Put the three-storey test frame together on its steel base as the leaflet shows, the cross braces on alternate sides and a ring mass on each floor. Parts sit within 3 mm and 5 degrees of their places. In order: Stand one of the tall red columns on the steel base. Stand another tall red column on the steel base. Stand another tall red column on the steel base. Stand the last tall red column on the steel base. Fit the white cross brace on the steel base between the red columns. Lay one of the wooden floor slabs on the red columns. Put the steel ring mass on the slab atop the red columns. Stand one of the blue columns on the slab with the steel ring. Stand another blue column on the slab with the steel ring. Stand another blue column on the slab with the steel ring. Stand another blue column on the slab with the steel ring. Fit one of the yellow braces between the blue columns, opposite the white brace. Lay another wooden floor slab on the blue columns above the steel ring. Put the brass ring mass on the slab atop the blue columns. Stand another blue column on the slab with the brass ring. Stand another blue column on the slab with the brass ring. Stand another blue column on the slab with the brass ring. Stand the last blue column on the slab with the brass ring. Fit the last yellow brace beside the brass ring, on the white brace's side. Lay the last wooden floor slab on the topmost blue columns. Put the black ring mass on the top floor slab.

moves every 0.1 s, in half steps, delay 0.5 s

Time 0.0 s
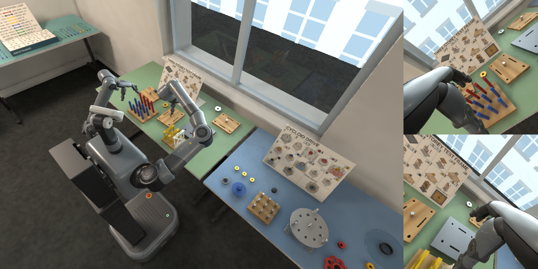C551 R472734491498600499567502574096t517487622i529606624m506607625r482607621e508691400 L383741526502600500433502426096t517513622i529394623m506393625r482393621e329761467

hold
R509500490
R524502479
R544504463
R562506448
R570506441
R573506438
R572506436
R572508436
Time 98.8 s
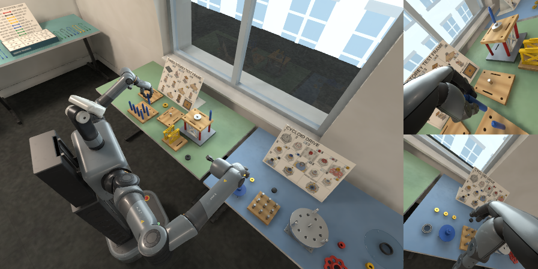C551 R547728368498600499585502553096t517487622i529606623m506607625r482607621e473677283 L413750534502600499405501468007t517468623i524442625m506447624r486458556e331743476

L589484440
L590482442
L590482444i499508497m500504498r500499500
L589484447
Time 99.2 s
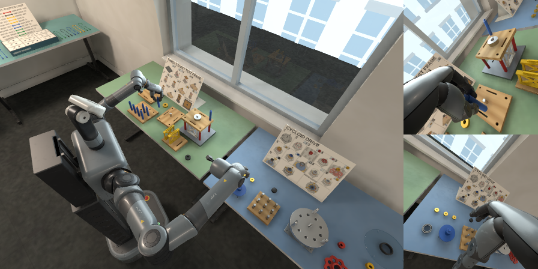C551 R547728368498600499585502553096t517487622i529606623m506607625r482607621e473677283 L433746521502600499405501468007t517468623i524442625m506447624r486458556e339741483

L591486446
L591486446499498498500
L591488446
L591492446
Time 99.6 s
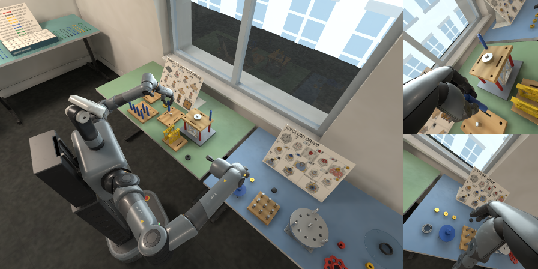C551 R547728368498600499585502553096t517487622i529606623m506607625r482607621e473677283 L453743509502600498405501468007t517468623i524442625m506447624r486458556e351738490

L594496443
L594500443
L592504443
L584514449
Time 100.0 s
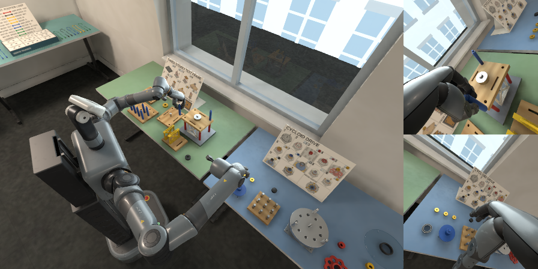C551 R547728368498600499585502553096t517487622i529606623m506607625r482607621e473677283 L473740497502600498406501467006t517468623i524442625m506447624r486457556e369735495

L569526456
L540534475
L512534493
L498522501
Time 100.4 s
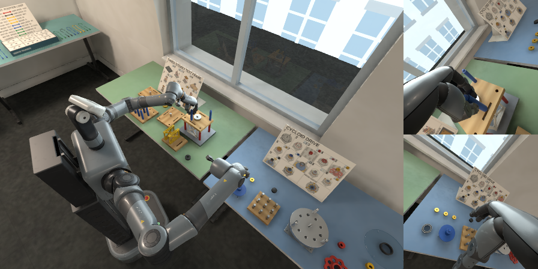C551 R547728368498600499585502553096t517487622i529606623m506607625r482607621e473677283 L491739486502600498406501467006t517468623i524442625m506447624r486457556e390733494

hold
L500500500
hold
hold
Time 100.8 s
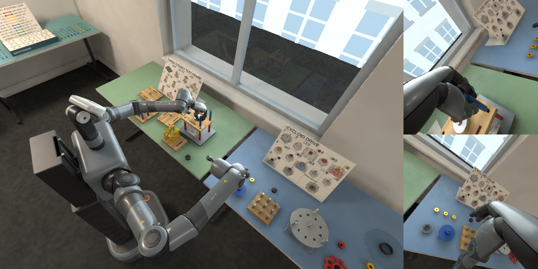C551 R547728368498600499585502553096t517487622i529606623m506607625r482607621e473677283 L506745477502600498406501467006t517468623i524442625m506447624r486457556e403733489

L499504503
L499508504
L501512504
L502514499
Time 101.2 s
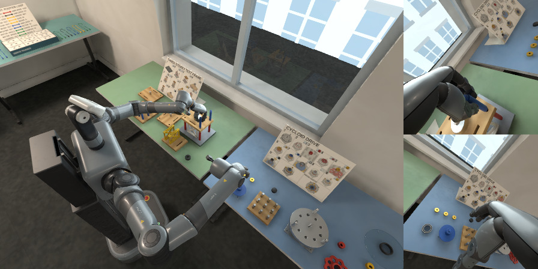C551 R547728368498600499585502553096t517487622i529606623m506607625r482607621e473677283 L505747477502600498406501467006t517468623i524442625m506447624r486457556e402734489

L499514498
L498510501
Lt502488497m500503499
L500502500
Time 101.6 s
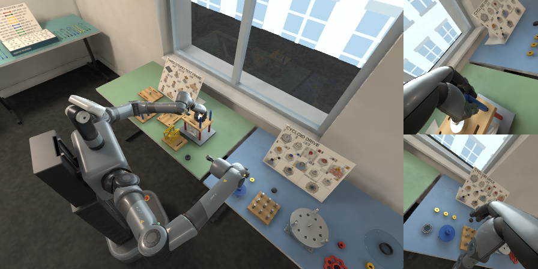C551 R547728368498600499585502553096t517487622i529606623m506607625r482607621e473677283 L505748478502600498406501467006t517468623i524442625m506447624r486457556e401735489

hold
hold
L501500502t501491498i500506498m500503499
L499498503t500497499i500502499m500501499
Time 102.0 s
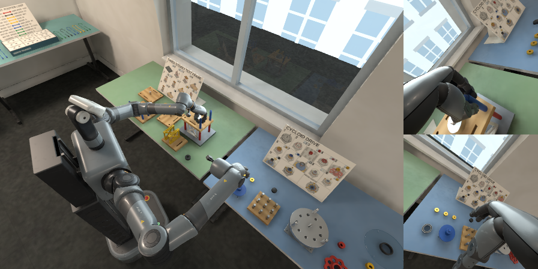C551 R547728368498600499585502553096t517487622i529606623m506607625r482607621e473677283 L505750477502600498406501467006t517468623i524442625m506447624r486457556e401736488

Lt500501500i500499500m500499500
Lt500501500i500499500
Lt500502500i500498500m500498500
Lt500502500i500498500m500497500
Lt500506500i501494500m500492500r500501502
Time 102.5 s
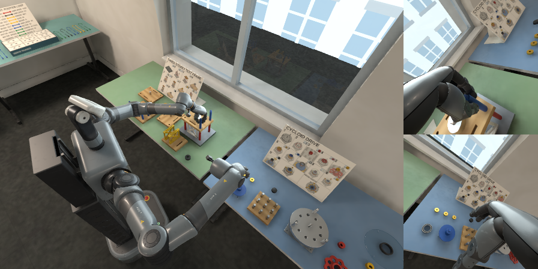C551 R547728368498600499585502553096t517487622i529606623m506607625r482607621e473677283 L505750477502600498406501467007t517467623i524442625m506446625r486457556e401736488

L500496500t500511500i501489500m500484500r500501505
L500474500t500508500r500501505
L499448503t500504500m500491500r500501505
L483428511r500501505
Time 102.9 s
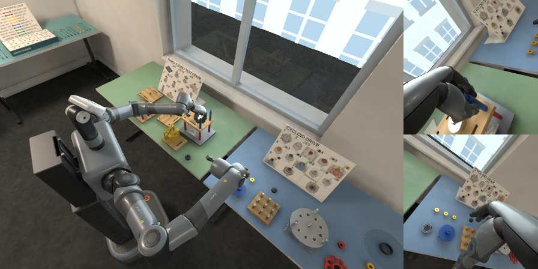C551 R547728368498600499585502553096t517487622i529606623m506607625r482607621e473677283 L505750478502600498406501467010t517469623i525440625m506445625r486457556e401736488

L463424522r500501504
L434450534r500501504
L412480544
L401500550
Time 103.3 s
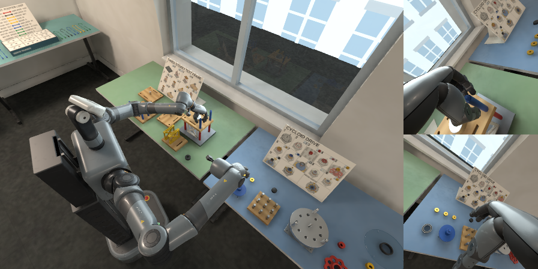C551 R547728368498600499585502553096t517487622i529606623m506607625r482607621e473677283 L505748478502600498406501467030t517478624i526431625m506431625r487458560e401735488

L399508551
L405514549
L409514548
L409516548
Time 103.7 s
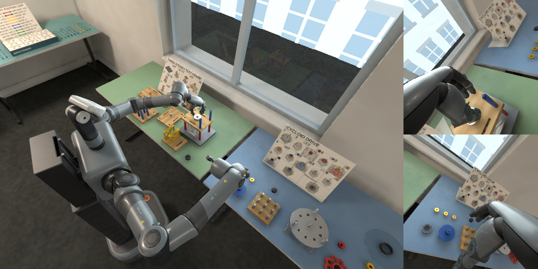C551 R547728368498600500585502553096t517487622i529606623m506607625r482607621e473677283 L498734482503600498406502467033t517478623i526429625m506428625r487459565e398731492

L409518548
L406520551
L404520552
L406520551
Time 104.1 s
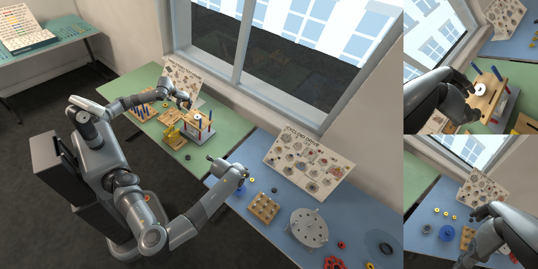C551 R547728368498600500585502553096t517487622i529606623m506607625r482607621e473677283 L476735493503600498406502467033t517478624i526429625m506429625r487460567e377734496

L408520550501500502500
L409522548
L409524548
L407528548
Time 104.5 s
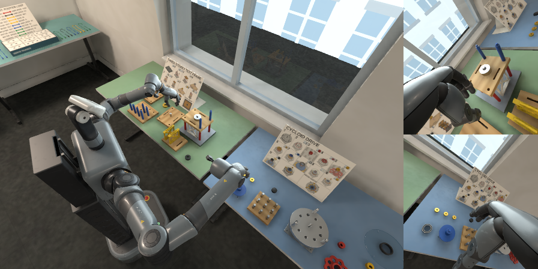C551 R547728368498600500585502553096t517487622i529606623m506607625r482607621e473677283 L456738504503600498406502467033t517478624i526429625m506429625r487460567e357737493

L404530547e458522455
L406528547501500502500e466518459
L408528546
L409528548
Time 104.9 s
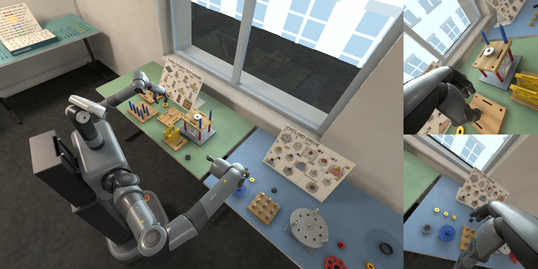C551 R547728368498600500585502553096t517487622i529606623m506607625r482607621e473677283 L436742514503600498406502467033t517478624i526429625m506429625r487460567e341741484

L408528550
L408530550
L409532550501502502500
L409534548
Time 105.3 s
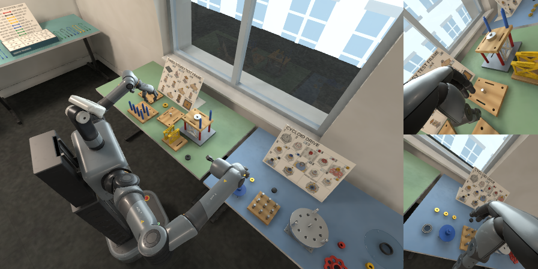C551 R547728368498600499585502553096t517487622i529606623m506607625r482607621e473677283 L415748525503600498406502467033t517478624i526429625m506429625r487460567e331746474

L408536546501500502500
L413540542
L424544536
L448546527
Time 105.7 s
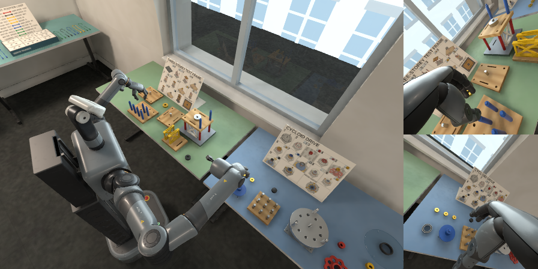C551 R547728368498600500585502553096t517487622i529606623m506607625r482607621e473677283 L395755535503600498406502467033t517478624i526429625m506429625r487460567e326747468

L474540516
L491524505
hold
hold
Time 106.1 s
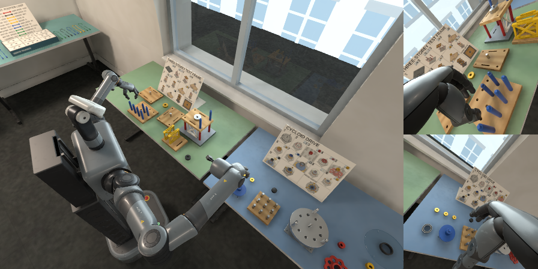C551 R547728368498600500585502553096t517487622i529606623m506607625r482607621e473677283 L375763546502600499405502468033t517478624i526429625m506429625r487460567e323746465

hold
L500528500t500497500i500503500m500503500
L501554497t500495500i499506500m500505500
L501558497m500505500
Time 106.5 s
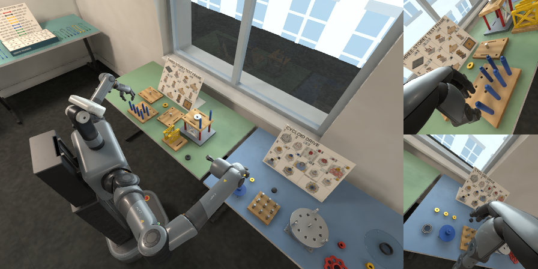C551 R547728368498600499585502553096t517487622i529606623m506607625r482607621e473677283 L368771550502600499405501468033t517478624i526429625m506429625r487460567e323747464

L502546499t500496500i499506500m500505500
L500524500t500496500i499506500m500505500
Li499506500m500505500
Lt500496500i499506500m500505500
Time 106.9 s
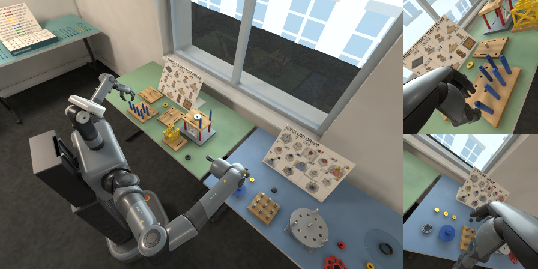C551 R547728368498600499585502553096t517487622i529606623m506607625r482607621e473677283 L368773549502600499405501468033t517478624i526429625m506429625r487460567e323748463

Lt500496500i499506500m500506500
Lt500496500i499506500m500506500
Lt500495500i499507500m500506500
Lt500499499i500503499m500501499
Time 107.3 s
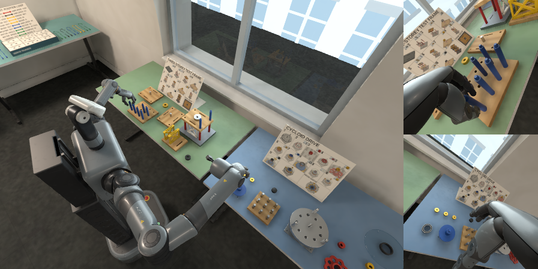C551 R547728368498600499585502553096t517487622i529606623m506607625r482607621e473677283 L368783549502600499405501468020t517473624i525436625m506435625r487460567e324750461

Lt501493498i500504498m500502498r500500499
L500502500t501488496i500505497m500504497r500500497
Lt502485495i499506497m500506497
L500498500t501486496i499507497r500500497
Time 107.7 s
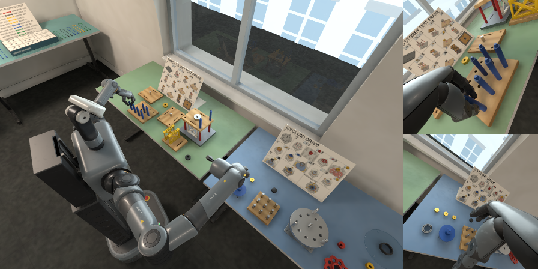C551 R547728368498600499585502553096t517487622i529606623m506607625r482607621e473677283 L368783549502600499405501468010t517469624i524443625m506442625r487460567e324750461

L499490498r500500497
L499478498502502499500t501488497r500500497
L501464497r500500497
L501448497
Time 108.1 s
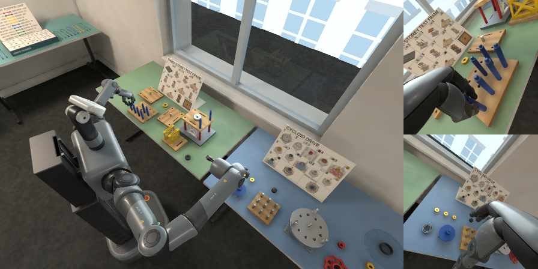C551 R547728368498600499585502553096t517487622i529606623m506607625r482607621e473677283 L368783549502600499405501468008t517468623i524445625m506443624r487460566e324750461

L508428497r500500497
L518414496
L529420492
L533438490r500499498
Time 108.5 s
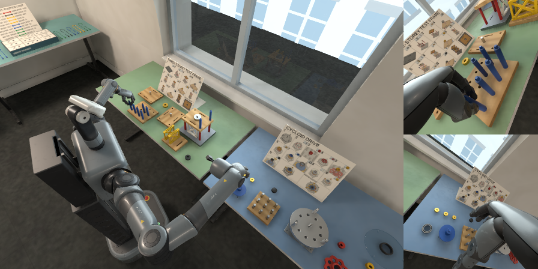C551 R547728368498600499585502553096t517487622i529606623m506607625r482607621e473677283 L368781549502600499405502468007t517467623i524445625m506443624r487459562e323750461

L523466494
L508490497
Lr500498499
hold
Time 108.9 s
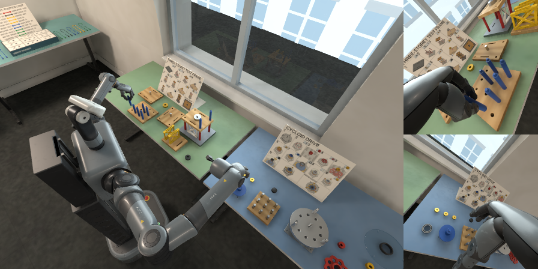C551 R547728368498600499585502553096t517487622i529606623m506607625r482607621e473677283 L370766548502600500405502469007t517467623i524445625m506443624r487459559e322746464

L504498499
L530494495
L560488489
L583484483
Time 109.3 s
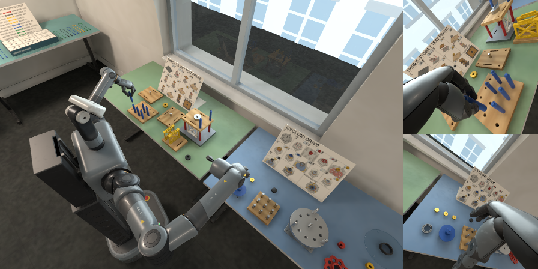C551 R547728368498600499585502553096t517487622i529606623m506607625r482607621e473677283 L374758547502600500405502469007t517467623i524445625m506443624r487459557e323744467

L599482479500498500500
L603478480
L603476480
L604478477
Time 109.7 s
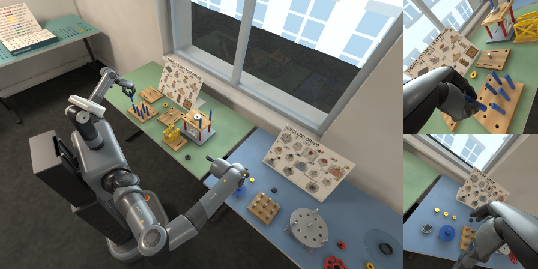C551 R547728368498600499585502553096t517487622i529606623m506607625r482607621e473677283 L377757546502600500405502469007t517467623i524445625m506443624r486457556e323744468

L606478477
L606478477502500499500
L605478473
L603480474
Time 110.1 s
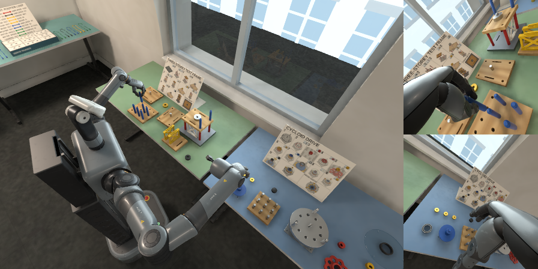C551 R547728368498600499585502553096t517487622i529606623m506607625r482607621e473677283 L397753542501600499405501468007t517467623i524445625m506443624r486457556e328744473

L601482474
L602480476500498500500
L603478480
L605480479
